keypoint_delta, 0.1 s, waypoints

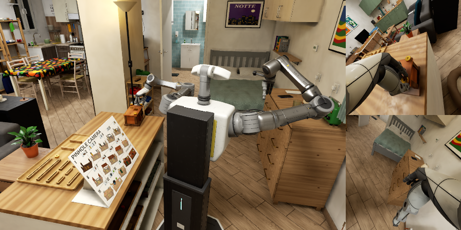R 610 482 1350, 0 100 0, 49 0 87, 104, tips 9 -10 133, 25 112 135, 7 113 135, -11 113 131. L -266 689 1697, 2 100 0, 91 -2 41, 17, tips 16 -34 134, 25 -67 136, 7 -67 135, -11 -43 67. Base. Camera 808, 0 42 91, 100 0 0

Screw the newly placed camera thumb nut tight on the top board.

R500499500499501501499500501 L501498498487500484509500516t501489497i499507498m500506498r500500497 B500500500
